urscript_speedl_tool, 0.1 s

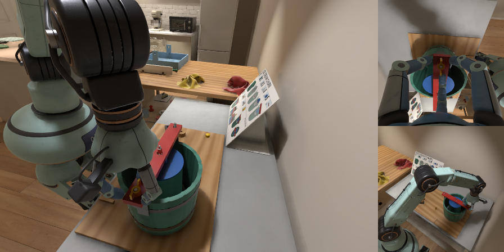R -89 278 201, 0 100 0, -76 0 65, 43, tips 0 -30 146, 24 14 146, -25 18 146. Base. Camera 1295, 2 56 83, 100 -4 0

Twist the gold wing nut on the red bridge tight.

speedl(in_tool([0.000, 0.000, 0.000, 0.00, 0.00, -0.17]), a=5)
rq_move(166)
set_thumb([0.000, 0.000, 0.000])
set_index([0.000, 0.000, 0.000])
set_middle([0.026, -0.025, 0.008])
set_base([0.000, 0.000, 0.00])
